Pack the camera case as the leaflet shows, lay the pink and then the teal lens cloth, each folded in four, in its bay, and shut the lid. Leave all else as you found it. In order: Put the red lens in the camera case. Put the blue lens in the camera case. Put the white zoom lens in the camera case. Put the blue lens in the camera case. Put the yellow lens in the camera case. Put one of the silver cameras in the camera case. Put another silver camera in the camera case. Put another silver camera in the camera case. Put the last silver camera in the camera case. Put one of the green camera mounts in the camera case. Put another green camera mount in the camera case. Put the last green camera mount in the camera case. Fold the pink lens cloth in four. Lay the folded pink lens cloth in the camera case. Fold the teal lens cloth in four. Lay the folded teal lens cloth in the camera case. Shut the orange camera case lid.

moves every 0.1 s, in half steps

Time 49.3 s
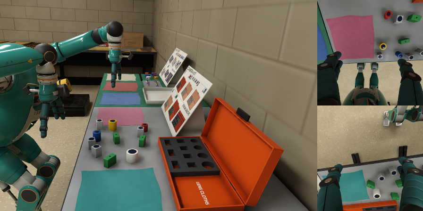C520 R413589445501600500497500600126t500425646i512574647m488574647e356544399 L453572537501600500502500400126t500575645i512426647m488426647e423527604

Rt500501500i500499500m500499500
Rt500509500i500491500m500491500 L499500504
Rt500512500i500488500m500488500 L497500507
Rt500511500i500489500m500489500 L495500517
Rt500508499i500490499m500490499 L491500529
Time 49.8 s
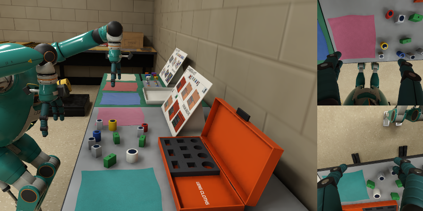C520 R413589445501600500497500600107t500437646i512561647m488561647e356544399 L452572540501600500502500400126t500575645i512426647m488426647e422527606

Rt500507500i500489500m500489500 L485498542
Rt500506500i500489500m500489500 L481498553
Rt500506500i500488500m500488500 L478500565
Rt500507500i500489500m500489500 L475500572
Rt500508500i500489500m500489500 L473498578
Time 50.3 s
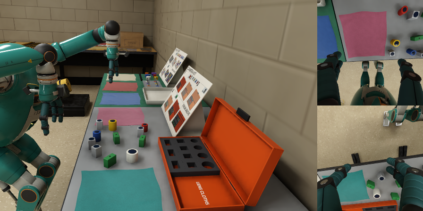C520 R413589445501600500497500600080t500447646i512545647m488545647e356544399 L447571557501600500502500400126t500575645i512426647m488426647e418527622

Rt500508500i500488500m500488500 L473498578
Rt500509500i500490500m500490500 L473498578e463502569
Rt500509500i500495500m500495500 L473498578e458498567
Rt500509500i500497500m500497500 L473498578
Rt500510500 L473500578
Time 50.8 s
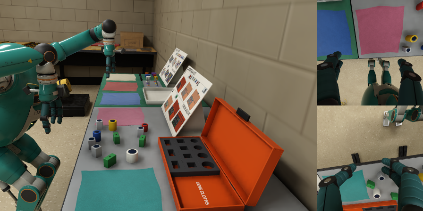C520 R413589445501600500497500600057t500460646i512534647m488534647e356544399 L439571579501600500502500400126t500575645i512426647m488426647e407528642

Rt500503499i500495499m500495499 L473500578
Rt500510498i500489498m500489498 L473498578
Rt500504499i500497499m500497499 L473498578
Rt500502500i500503500m500503500 L473500578
Rt500498501i500506501m500506501 L474498576
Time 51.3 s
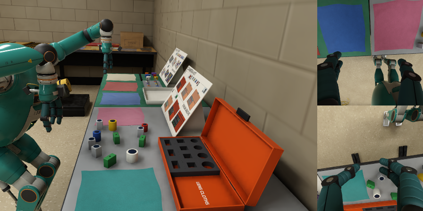C520 R413589445501600500497500600044t500468645i512529646m488529646e356544399 L432571598501600500502500400126t500575645i512426647m488426647e392531659

L474498576
L475500572
L478500566
L480498555
L485498542
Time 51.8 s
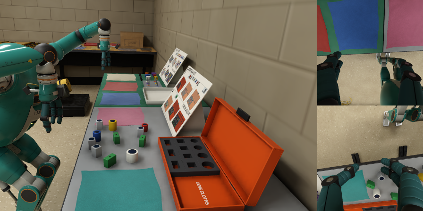C520 R413589445501600500497500600050t500466645i512533646m488533646e356544399 L425570617501600500502500400126t500575645i512426647m488426647e375534668

L490500530501500503500
L494500519
L498500510
hold
L500500500
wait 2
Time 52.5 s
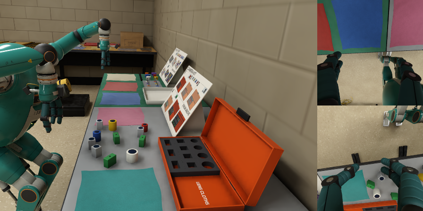C520 R413589445501600500497500600050t500466645i512533646m488533646e356544399 L424570622500600500502500400126t500575645i512426647m488426647e372534670

B500499500
B502496502
B504492503
B506489505
B507485506
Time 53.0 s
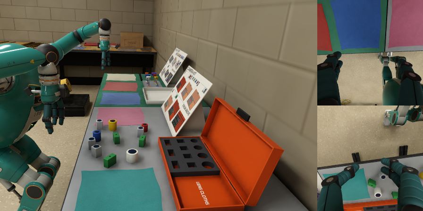C520 R417589443501600500496500600050t500466645i512533646m488533646e358544396 L425570619500600500504500400126t500575645i512426647m488426647e372534667

B509481508
B510478509
B512475511
B513473512
B514471512
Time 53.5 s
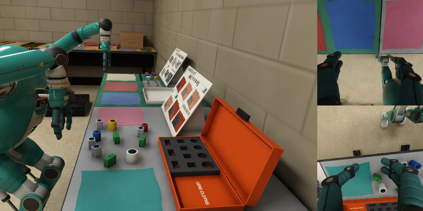C520 R427589433501600500492500600050t500466645i512533646m488533646e370544385 L428570610500600500508500400126t500575645i512426647m488426647e373534656

B516468513
B517466514
B517465515
B517464516
B518463516
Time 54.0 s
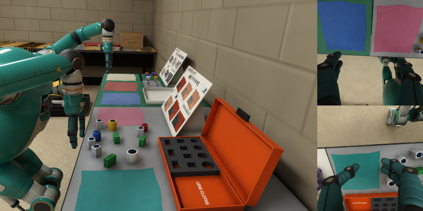C520 R443589420501600500486500599050t500466645i512533646m488533646e388544369 L434570597500600500513500401126t500575645i512426647m488426647e377534640

B518462516
B518463516
B518463515
B518464515
B517465515
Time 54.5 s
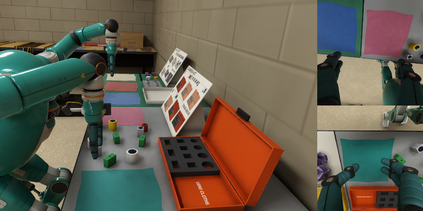C520 R461589407501600500480500598050t500466645i512533646m488533646e410544353 L441570583500600500519500402126t500575645i512426647m488426647e381534623

B516467514
B515469513
B514471513
B513473512
B512475510
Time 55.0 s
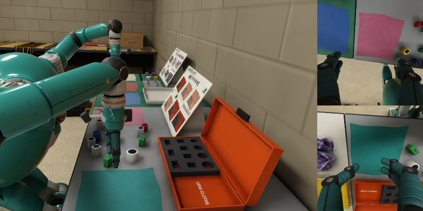C520 R474589398501600500476500597050t500466645i512533646m488533646e428544341 L447570573500600500524500403126t500575645i512426647m488426647e386534609

B511479509
B509482507
B507486506
B505489505
B503493503
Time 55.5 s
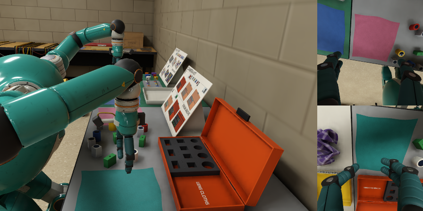C520 R483589393501600500473500596050t500466645i512533646m488533646e438544335 L451570567499600500526500404126t500575645i512426647m488426647e389534601

hold
hold
hold
hold
hold
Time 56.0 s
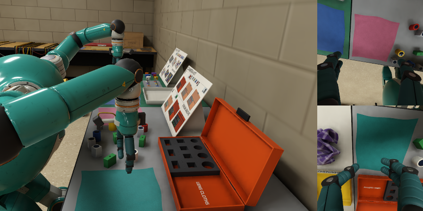C520 R483589393501600500473500596050t500466645i512533646m488533646e438544334 L451570567500600500526500404126t500575645i512426647m488426647e389534601

hold
hold
R501500498502500501500
R500500496502502501500
R500500496504504501500
R500500496506504502500
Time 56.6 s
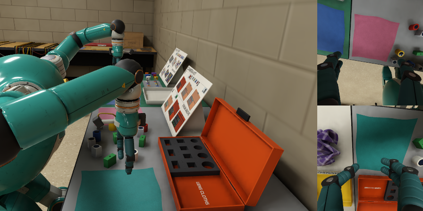C520 R483589392500600502475498597050t500466645i512533646m488533646e438544334 L451570567500600500526500404126t500575645i512426647m488426647e389534601

R500500494506502502500e494516493
R500502494508504501500e494524493
R500502494510504502500
R500504494509504504500e491526490
R500506494511504504500
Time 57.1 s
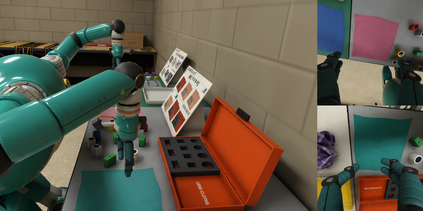C520 R483589391498600509478491597050t500466645i512533646m488533646e435550332 L451570567500600500526500404126t500575645i512426647m488426647e389534601

R501506496515504506500e494532493
R499508497517504507500e496542494
R499508502517502505500e496546494
R502510505519500506500e500548496
R503512510520500508500e506550502
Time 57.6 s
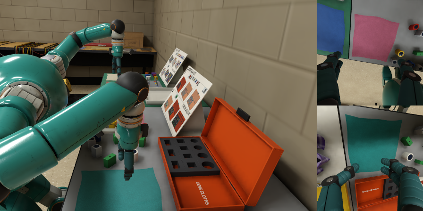C520 R483592391493596526481473595050t500466645i512533646m488533646e434561330 L451570567500600500526500404126t500575645i512426647m488426647e389534601

R502514516522498509500e507554503
R504514523524496510500e514558508
R504514527525492508500e517560511
R505514536527490509500e527560519
R506512543526488510500e532562523
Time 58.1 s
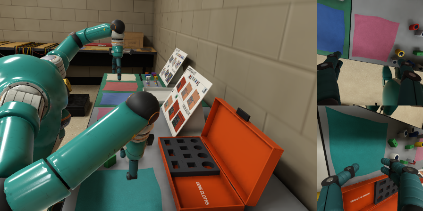C520 R484595399483587547480450585050t500466645i512533646m488533646e439577333 L451570567499600500526500404126t500575645i512426647m488426647e389534601

R506508550527484509500e537560530
R505506558529480509500e543558537
R504502564528478511500e549554544
R503498572527474509500e553550549
R501494578525472508500e559544558
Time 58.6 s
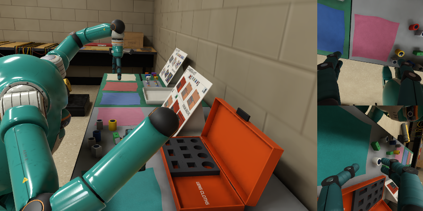C520 R485596416464570562470429564050t500466645i512533646m488533646e452592344 L451570567499600500526500404126t500575645i512426647m488426647e389534601

R503492583520474508500e563536564
R510494588516478509500e566528572
R513496596511482511500
R517500604502488512500
R516502610496492511500
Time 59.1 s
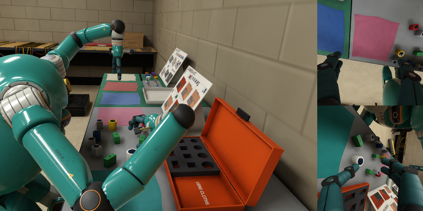C520 R487594442445558560467419548050t500466645i512533646m488533646e471599365 L451570567499600500526500404126t500575645i512426647m488426647e389534601

R513502613493494508500e562488583
R506502613488494504500e558476581
R498500611484494502500e554468586
R493500609481494499500e547462586
R489502603481494494500e541458585
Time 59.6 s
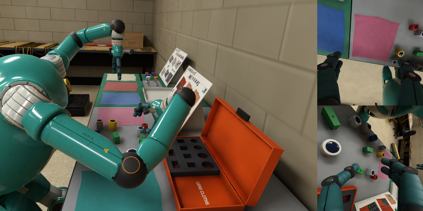C520 R488595473438563547467424556050t500466645i512533646m488533646e487592389 L451570567500600500526500404126t500575645i512426647m488426647e389534601

R485504595480494492500e536452583
R484504588477496488500e530444581
R482504581478498485500e523440576
R485506576478498480500e516440573
R487506566478500478500e510438571
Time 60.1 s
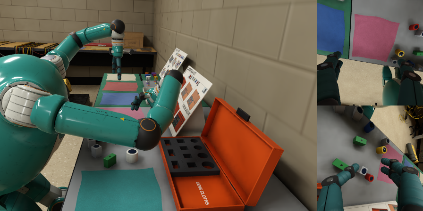C520 R484597496445578529456443569050t500466645i512533646m488533646e494576412 L451570567499600500526500404126t500575645i512426647m488426647e389534601

R491506559479502477500e504438564
R494506552479502477500e500438560
R499506545482502475500e496442559
R503504540484504474500e492442551
R506502533484504474500e489444543
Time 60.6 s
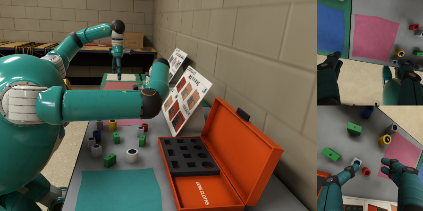C520 R483599510465593514447468579050t500466645i512533646m488533646e494560429 L451571567499600500526500404126t500575645i512426647m488426647e389534601

R510500528486504475500e487446544
R512498524488506476500e486456535
R513498520490506477500e485460531
R515496517491504479500e485464526
R516494515495504481500e487464523
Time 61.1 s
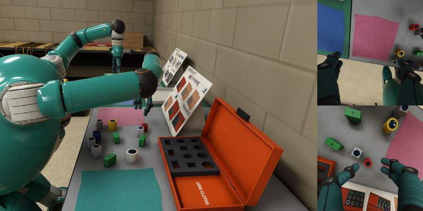C520 R487598516486599504446489584050t500466645i512533646m488533646e490547440 L451570567500600500526500404126t500575645i512426647m488426647e389534601

R513494512496504483500e490470520
R511494509495502485500e488476519
R510494508496502488500e490480515
R507496505497502492500e493488508
R504498501e495490507
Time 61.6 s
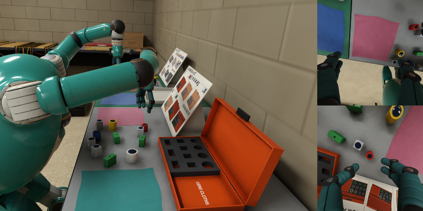C520 R491597519499600500448499585050t500466645i512533646m488533646e487541444 L451571567499600500526500404126t500575645i512426647m488426647e389534601

R502498501499500497500e497494501
R502498501501500498500
R500502500
hold
hold
R500504500
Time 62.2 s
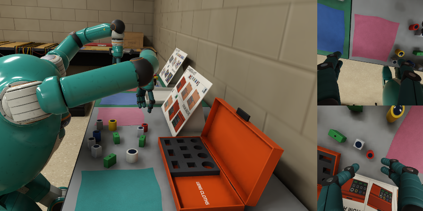C520 R491597519500600500448500585050t500466645i512533646m488533646e487541444 L451570567500600500526500404126t500575645i512426647m488426647e389534601

R500508500
R498520499
R498532499
R498540499
R499542497
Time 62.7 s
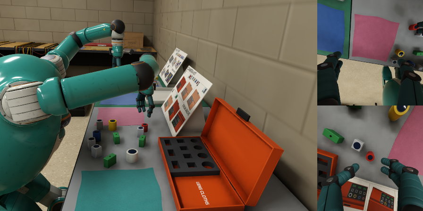C520 R491603518500600500448500585050t500466645i512533646m488533646e488544444 L451570567500600500526500404126t500575645i512426647m488426647e389534601

R501542498
R501542498
R498540499
R498540499
R498532499
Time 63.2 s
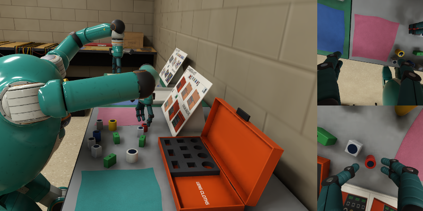C520 R491615518500600500448500585050t500466645i512533646m488533646e489551444 L451570567500600500526500404126t500575645i512426647m488426647e389534601

R500522500e500504500
R500512500
hold
hold
Rt500501500i500499500m500499500
Rt500505500i500495500m500495500
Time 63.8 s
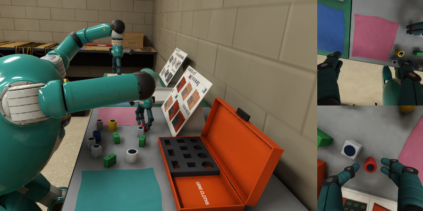C520 R491618518500600500448500585049t500466645i512533646m488533646e489552444 L451570567500600500526500404126t500575645i512426647m488426647e389534601

hold
Rt500505500i500495500m500495500
Rt500505500i500495500m500495500
Rt500505500i500495500m500495500
Rt500505500i500495500m500495500
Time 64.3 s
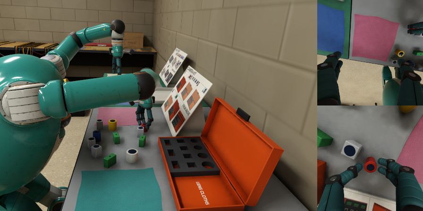C520 R491618518500600500448500585034t500474646i512525647m488525647e489552444 L451570567500600500526500404126t500575645i512426647m488426647e389534601

Rt500505500i500495500m500495500
Rt500505500i500495500m500495500
Rt500505500i500495500m500495500
Rt500505500i500495500m500495500
Rt500500499i500495500m500500499
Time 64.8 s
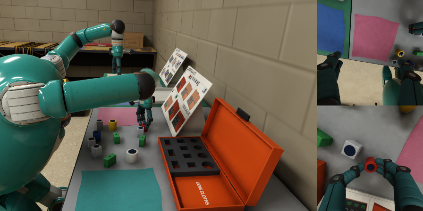C520 R491618518500600500448500585023t500479646i512519647m488520647e489552444 L451570567500600500526500404126t500575645i512426647m488426647e389534601

Rt500502500i500499500m500499500
Rt500508497i500495498m500494498
Rt500515495i500492497m500490497
Rt500513495
Rt500512496
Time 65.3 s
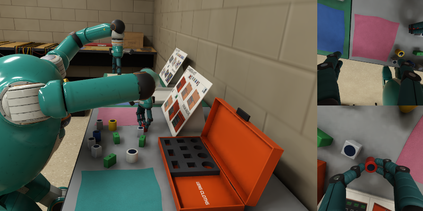C520 R491618518500600500448500585021t500481645i512518647m488520646e489552444 L451570567500600500526500404126t500575645i512426647m488426647e389534601

Rm500490497
Ri500491497
hold
Rt500512496m500489497
hold
R500496500t500513495i500490496
R500492500
R500488500t500514495m500489496
R500482500m500488496
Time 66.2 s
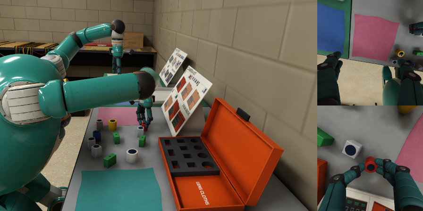C520 R491616518500600500448500585021t500481645i512518646m488519647e489551444 L451570567500600500526500404126t500575645i512426647m488426647e389534601

R500474500
R501468498t500515494i500490496
R501464496i500489496
R503460497
R508462490500496500500m500487496
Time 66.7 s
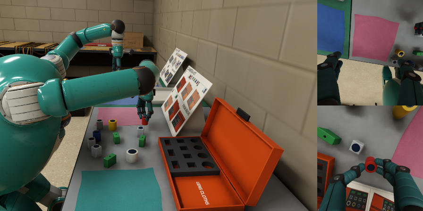C520 R491607518500600500448500585021t500481645i512518646m488519647e488547443 L451570567500600500526500404126t500575645i512426647m488426647e389534601

R515468480500490500500t500516494
R524478467500484500500
R532488459500480500500
R533498455500478500500e515494457
R536500454500478500500
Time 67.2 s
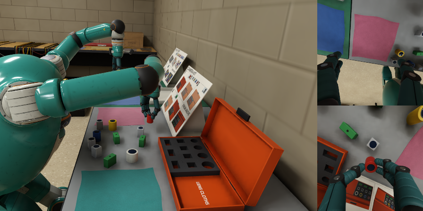C520 R498602508500600500435500576021t500481645i512518646m488519647e491544434 L451571567500600500526500404126t500575645i512426647m488426647e389534601

R536500452500478500500
R536500452500478500500
R535500451500478500500
R535500451500478500500
R536500452500478500500
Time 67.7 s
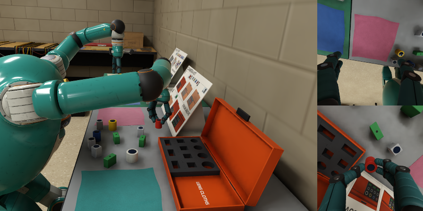C520 R508602495500600501420500561021t500481645i512518646m488519647e494545421 L451570567500600500526500404126t500575645i512426647m488426647e389534601

R536500452498478499500e503496460
R536500454498478499500
R537500457500478500500
R540502464500480500500
R546502476500484500500
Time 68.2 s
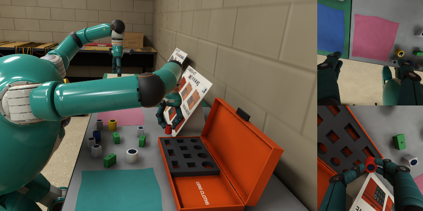C520 R518603483501600500410500543021t500481645i512518646m488519647e495546412 L451570567500600500526500404126t500575645i512426647m488426647e389534601

R550504488500490500500
R554504500
R558506511
R561508514
R559508515
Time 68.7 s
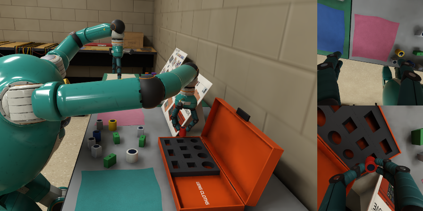C520 R534604483500600500408500539021t500481645i512518646m488519647e495549419 L451570567500600500526500404126t500575645i512426647m488426647e389534601

R552506515
R542504513
R535506510
R526510506
R512514503
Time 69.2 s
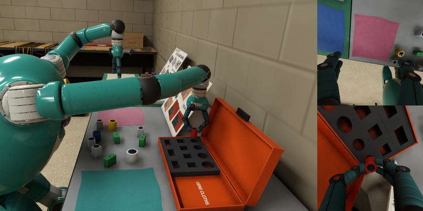C520 R545606486500600500408500539021t500481645i512518646m488519647e493552432 L451570567500600500526500404126t500575645i512426647m488426647e389534601

R504514501
R502512501
R500508500
hold
hold
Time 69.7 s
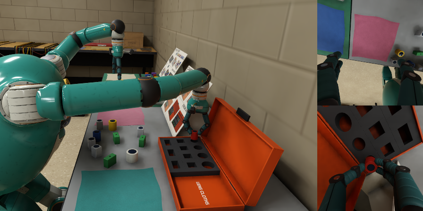C520 R545609486500600500408500539021t500481645i512518646m488519647e493553432 L451570567500600500526500404126t500575645i512426647m488426647e389534601

hold
hold
R502502501
hold
R501504503
R502504501
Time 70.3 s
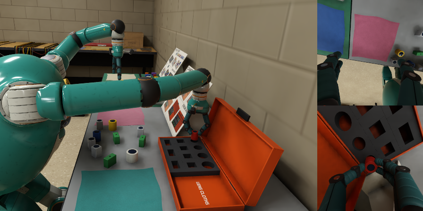C520 R546610486500600500408500539021t500481645i512518646m488519647e493554433 L451570567500600500526500404126t500575645i512426647m488426647e389534601

R502504501
R500504500
R500508500
R500508500
R500508500
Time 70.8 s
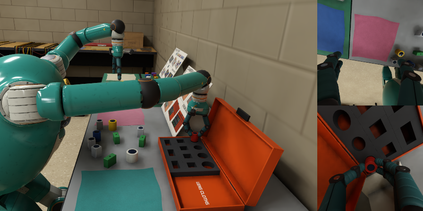C520 R546611486500600500408500539021t500481645i512518646m488519647e493555433 L451570567500600500526500404126t500575645i512426647m488426647e389534601

R500508500t500515494m500486495
R500510500
R500510500
R500510500e500498500
R500508500
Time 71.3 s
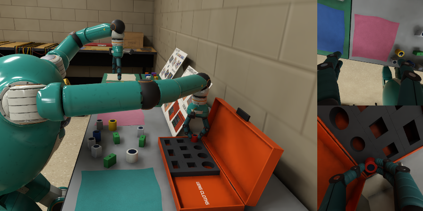C520 R546614486500600500408500539021t500481645i512518646m488519646e493555433 L451570567500600500526500404126t500575645i512426647m488426647e389534601

R500506500
R500508500
R500510500
R500510500
R500508500
